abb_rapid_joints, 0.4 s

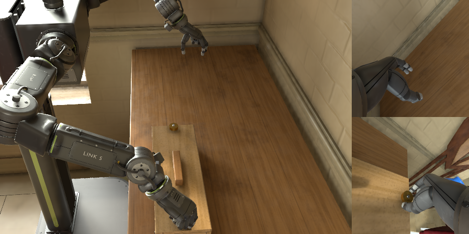R joints 46 103 -69 98 74 -34 37, 405 -602 112, 0 0 -100, 89 -45 0, 15, tips 13 21 104, 12 59 106, 6 38 58, -8 35 52, -18 34 46. L joints 100 45 -100 120 59 -71 75, 510 112 193, 0 0 -100, -99 12 0, 60, tips 12 -3 104, 20 -75 106, 6 -76 105, -8 -34 55, -18 -33 50. Torso joints 742. Base. Camera 349 -1167 893, 6 78 -62, 100 -7 0
T_ROB_R: MoveAbsJ [46.2,103.5,-69.2,97.7,74.0,-33.7,36.7], vmax, fine, tool0;
T_ROB_R: g_MoveTo 14.9;
T_ROB_R: Set_thumb [12.8,20.9,104.4];
T_ROB_R: Set_index [12.0,58.8,105.6];
T_ROB_R: Set_middle [5.6,38.0,58.0];
T_ROB_R: Set_ring [-8.1,34.7,51.5];
T_ROB_R: Set_little [-18.2,34.2,46.4];
T_ROB_L: MoveAbsJ [100.2,45.4,-100.3,120.0,58.7,-71.0,75.0], vmax, fine, tool0;
T_ROB_L: g_MoveTo 59.7;
T_ROB_L: Set_thumb [12.4,-3.2,104.3];
T_ROB_L: Set_index [20.2,-75.1,105.5];
T_ROB_L: Set_middle [5.7,-76.0,105.1];
T_ROB_L: Set_ring [-8.2,-34.0,55.3];
T_ROB_L: Set_little [-18.2,-32.9,49.7];
Set_torso [741.6];
Set_base [0.0,0.0,0.0];

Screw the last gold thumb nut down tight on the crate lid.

T_ROB_R: MoveAbsJ [46.2,103.4,-69.2,97.6,74.1,-33.8,36.7], vmax, fine, tool0;
T_ROB_R: g_MoveTo 17.9;
T_ROB_R: Set_thumb [2.1,19.7,104.4];
T_ROB_R: Set_index [22.9,59.2,105.5];
T_ROB_R: Set_middle [5.6,38.0,57.3];
T_ROB_R: Set_ring [-8.1,34.7,51.2];
T_ROB_R: Set_little [-18.0,34.2,46.4];
T_ROB_L: MoveAbsJ [100.2,45.4,-100.3,119.9,58.7,-71.0,75.0], vmax, fine, tool0;
T_ROB_L: g_MoveTo 59.9;
T_ROB_L: Set_index [20.2,-75.3,105.5];
T_ROB_L: Set_middle [5.7,-76.1,105.1];
T_ROB_L: Set_ring [-8.2,-34.0,55.5];
T_ROB_L: Set_little [-18.0,-32.9,49.7];
Set_base [-0.1,0.1,0.0];
